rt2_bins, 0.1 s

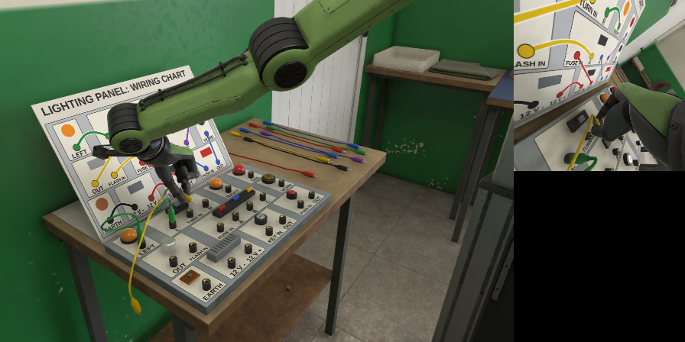R 345 -560 888, -17 20 -96, -82 -57 3, 1, tips 16 36 124, 16 60 126, 7 44 66, -10 42 58. Camera 702 96 1332, -58 -67 -47, -76 65 1

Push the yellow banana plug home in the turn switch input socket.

0 129 127 134 123 127 129 255 128 128 128 128 128 128 128 128 128 128 128 128
